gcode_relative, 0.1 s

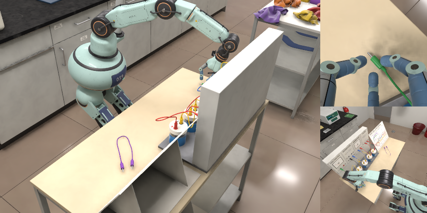R 527 76 36, -38 -8 -92, 92 4 -38, 27, tips 0 -21 146, 19 11 146, -19 10 147. Base. Camera 994 -1332 984, -36 70 -61, 88 48 2

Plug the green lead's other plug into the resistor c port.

G91 G1 X-0.9 Y-0.4 Z-2.9 A0.0 B0.0 C0.0 S26.8
